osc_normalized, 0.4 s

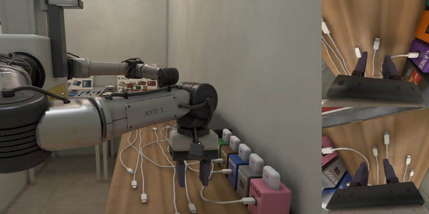R 502 -431 67, 0 -5 -100, -100 -3 0, 40. L 508 155 66, 1 5 -100, 97 -23 0, 40. Base. Camera 392 -934 333, 8 98 -21, 100 -8 1

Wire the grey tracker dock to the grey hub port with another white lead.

[-0.013, -0.013, -0.244, 0.000, 0.000, 0.000, 0.54, 0.020, 0.021, -0.237, 0.000, 0.000, 0.000, 0.47, 0.000, 0.000, 0.000]
